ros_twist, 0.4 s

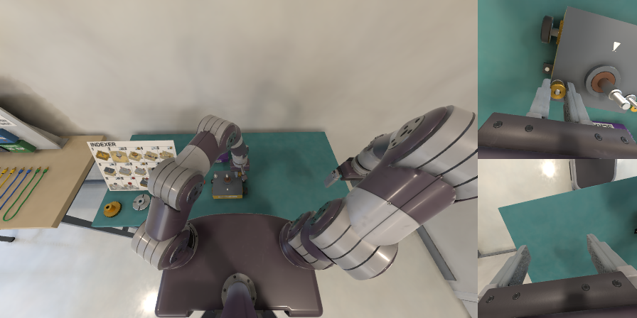R 267 -392 305, 0 0 -100, 0 100 0, 94. L 423 -6 82, 0 0 -100, -6 100 0, 25. Base. Head 0 57. Camera 13 -1 870, 54 0 -84, 0 -100 0

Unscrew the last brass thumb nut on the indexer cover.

right_twist: {linear: {x: 0.000, y: 0.000, z: 0.000}, angular: {x: 0.00, y: 0.00, z: 0.00}}
right_gripper: {position: 0.094}
left_twist: {linear: {x: 0.000, y: -0.001, z: 0.000}, angular: {x: -0.02, y: 0.01, z: 2.24}}
left_gripper: {position: 0.023}
cmd_vel: {linear: {x: 0.000, y: 0.000}, angular: {z: 0.000}}
head: {pan: 0.00, tilt: 0.00}
